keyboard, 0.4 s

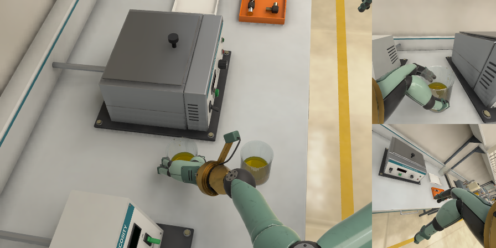R 321 518 604, 0 100 0, -56 0 83, 81, tips 13 -10 103, 18 89 104, 3 90 105. L -61 772 484, -6 71 70, 100 1 7, 57, tips 13 -5 105, 18 -74 105, 4 -75 106. Camera 819, -6 80 60, 100 7 0

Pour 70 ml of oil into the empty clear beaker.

R> d1 L> d1 f5 s1 x15
